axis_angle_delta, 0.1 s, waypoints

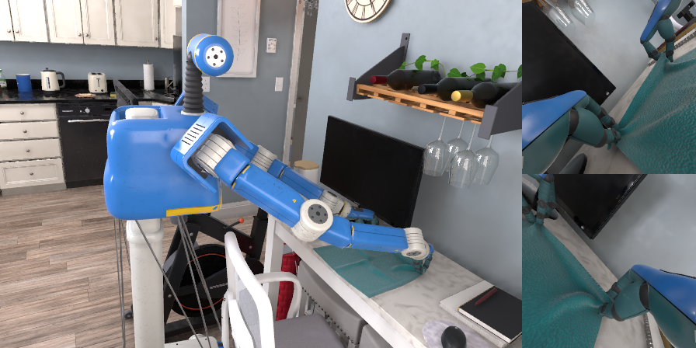R 772 -362 938, 25 11 -96, 88 39 27, 0, tips 14 39 125, 21 49 125, 5 49 126. L 737 -123 940, 47 -16 -87, -82 29 -50, 0, tips 16 -38 125, 21 -51 126, 3 -48 125. Base. Camera -120 -1244 1654, 30 89 -35, 95 -30 6

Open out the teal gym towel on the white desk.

right position: 0.0 0.0 0.0; thumb: 0.1 0.0 -0.3; index: 0.0 0.7 -0.1; middle: -0.1 1.0 -0.1
left position: 0.0 0.0 0.0; thumb: 0.0 0.0 -0.3; index: 0.0 -0.6 -0.1; middle: 0.1 -1.1 0.0
base: 0.0 0.1 0.0
